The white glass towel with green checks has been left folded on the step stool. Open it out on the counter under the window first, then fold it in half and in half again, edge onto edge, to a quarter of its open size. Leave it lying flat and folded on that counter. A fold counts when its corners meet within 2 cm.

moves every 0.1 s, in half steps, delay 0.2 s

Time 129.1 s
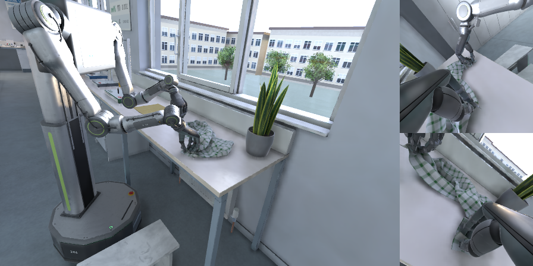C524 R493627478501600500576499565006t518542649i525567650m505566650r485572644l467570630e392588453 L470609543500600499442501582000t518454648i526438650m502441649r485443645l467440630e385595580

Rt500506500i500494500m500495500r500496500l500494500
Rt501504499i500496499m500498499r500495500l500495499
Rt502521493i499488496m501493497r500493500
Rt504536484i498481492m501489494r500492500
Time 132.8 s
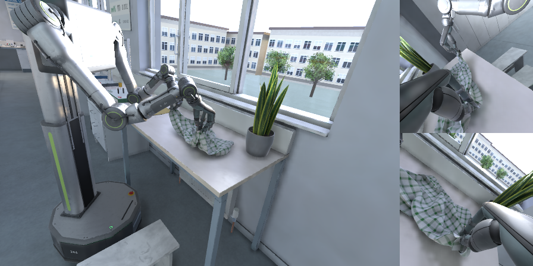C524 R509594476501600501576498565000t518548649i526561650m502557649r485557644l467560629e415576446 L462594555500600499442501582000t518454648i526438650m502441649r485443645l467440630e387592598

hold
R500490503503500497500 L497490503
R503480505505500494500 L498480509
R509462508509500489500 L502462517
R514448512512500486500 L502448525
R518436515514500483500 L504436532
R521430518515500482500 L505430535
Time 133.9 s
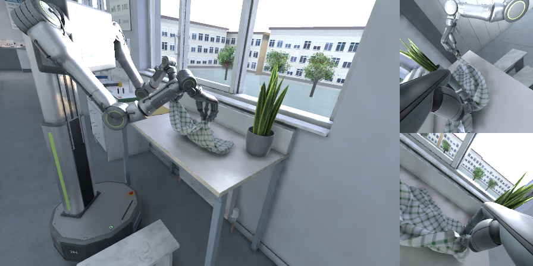C524 R514580481515598512575481564000t518548649i526561650m502557649r485557644l467560629e418574444 L463579562500600499442501582000t518454648i526438650m502441649r485443645l467440630e398583615

R544412534510500488500 L516410555
R550408539508500491500 L517406561500496500500
R553404542506500492500 L518404562
R552402541506500492500 L518404562500496500500
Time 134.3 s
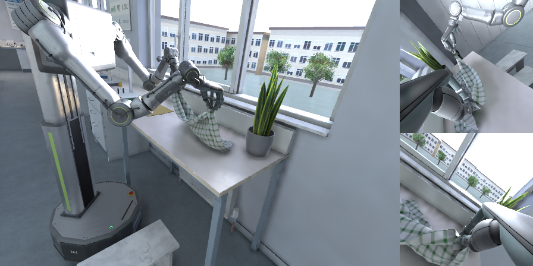C524 R521565486523595520572469562000t518548649i526561650m502557649r485557644l467560629e424569444 L465565571500600500442500581000t518454648i526438650m502441649r485443645l467440630e408569634

R552402541506502492500 L518404562499496502500
R552402538506502492500 L520402564
R553404539505502491500 L520404564500496500500
R553406542506500490500 L521408565501496498500
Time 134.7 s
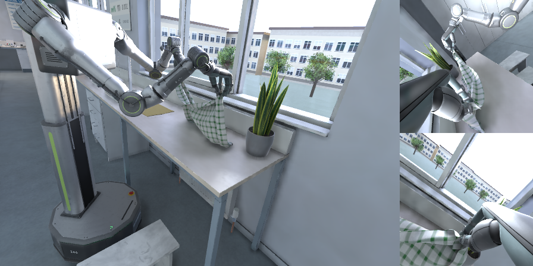C524 R532548494527593523571464561000t518548649i526561650m502557649r485557644l467560629e435557447 L469549582500600500440500580000t518454648i526438650m502441649r485443645l467440630e412546654

R557416545505500488500 L524416562505496497500
R558426546505500488500 L528426563508498494500
R563438550502500486500 L535436561512498492500
R566446552503500484500 L538446560515498489500
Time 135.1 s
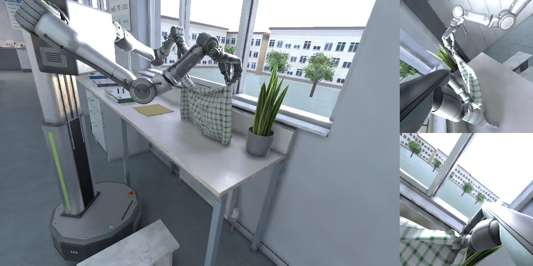C524 R542532502531591526569459559000t518548649i526561650m502557649r485557644l467560629e444544450 L473532594500600501438499579000t518454648i526438650m502441649r485443645l467440630e411524667

R567452554501500483500 L542452559519498487500
R567456554501502483500 L542456559519498487500
R567456554501502480500 L542454559519498487500
R566456552501502480500 L541454560519500487500
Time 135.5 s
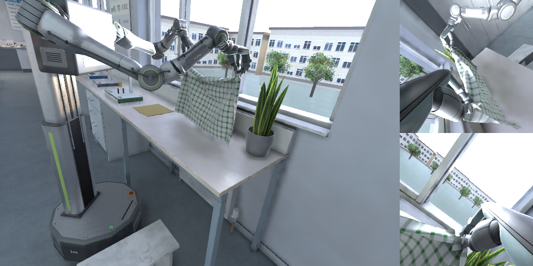C524 R554522512538588528566453559000t518548649i526561650m502557649r485557644l467560629e451531456 L480522605506599509437497578000t518454648i526439650m502441649r485443645l467440630e411513670

R563456550501500483500 L538456558519500487500
R558460546500500484500 L535460552517498488500
R543468536500502487500 L528468539513498490500
R528478523501502490500 L519478527509498492500
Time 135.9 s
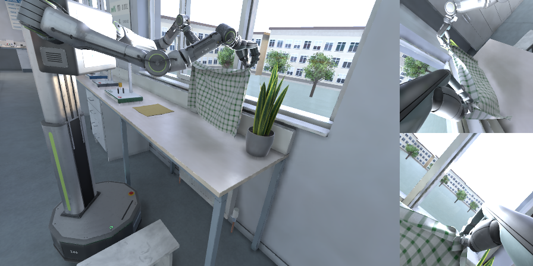C524 R567515522547584528561447559000t518548649i526561650m502557649r485557644l467560629e455517463 L489515617513597520437493577000t518454648i526439650m502441649r485443645l467440630e413507670

R512488510 L508486512
hold
hold
hold
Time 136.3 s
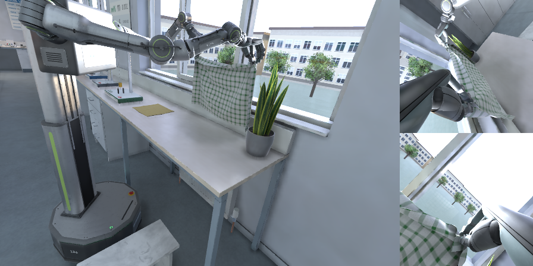C524 R575510528551581528558444559000t518548649i526561650m502557649r485557644l467560629e457505467 L493511623517595525435492576000t518454648i526439650m502441649r485443645l467440630e414505670

R494496498501500498500
hold
hold
hold
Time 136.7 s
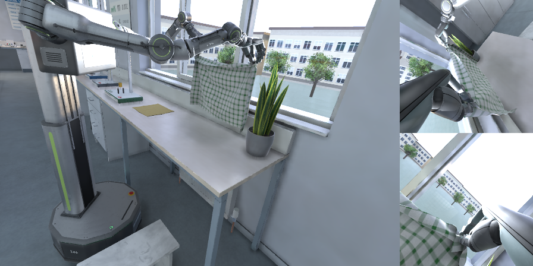C524 R575510528552581528558443558000t518548649i526561650m502557649r485557644l467560629e457505467 L493510623518595526435492576000t518454648i526439650m502441649r485443645l467440630e414505670

hold
R491496495
R490496494 L495496496
R490496494
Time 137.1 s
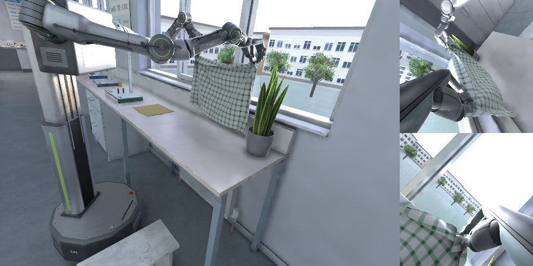C524 R575510528552581528558443558000t518548649i526561650m502557649r485557644l467560629e457505467 L493510623518595526435492576000t518454648i526439650m502441649r485443645l467440630e414505670

hold
hold
hold
hold
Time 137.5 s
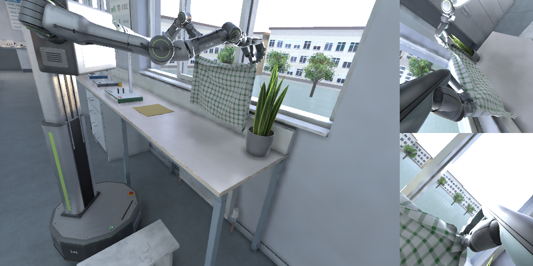C524 R574510527552581528558443558000t518548649i526561650m502557649r485557644l467560629e457506467 L493510623518595526435492576000t518454648i526439650m502441649r485443645l467440630e414505670

hold
hold
hold
hold
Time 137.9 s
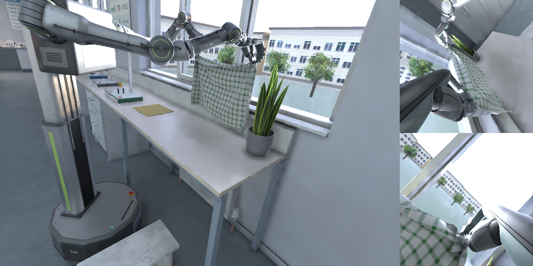C524 R574510527552581528558443558000t518548649i526561650m502557649r485557644l467560629e457506467 L493510623518595526435492576000t518454648i526439650m502441649r485443645l467440630e414505670

hold
hold
hold
hold
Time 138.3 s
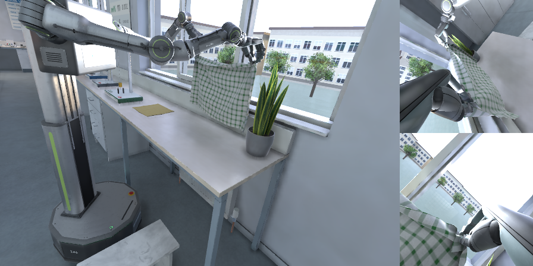C524 R574510527552581528558443558000t518548649i526561650m502557649r485557644l467560629e457506467 L493510623518595526435492576000t518454648i526439650m502441649r485443645l467440630e414505670

hold
hold
hold
hold
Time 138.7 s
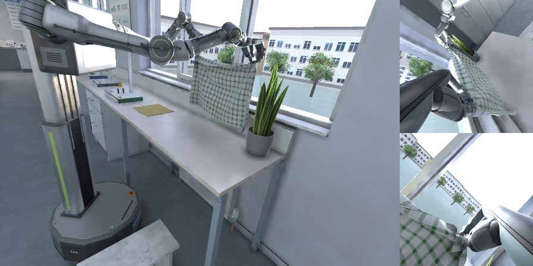C524 R574510527552581528558443558000t518548649i526561650m502557649r485557644l467560629e457506467 L493510623518595526435492576000t518454648i526439650m502441649r485443645l467440630e414505670

hold
hold
hold
hold
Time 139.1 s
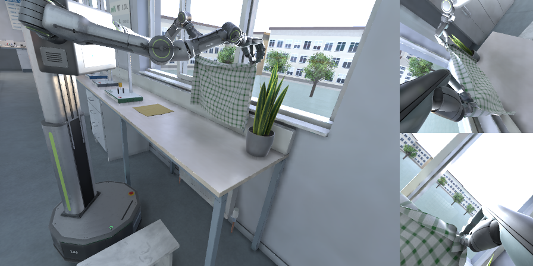C524 R574510527552581528558443558000t518548649i526561650m502557649r485557644l467560629e457506467 L493510623518595526435492576000t518454648i526439650m502441649r485443645l467440630e414505670

hold
hold
hold
hold
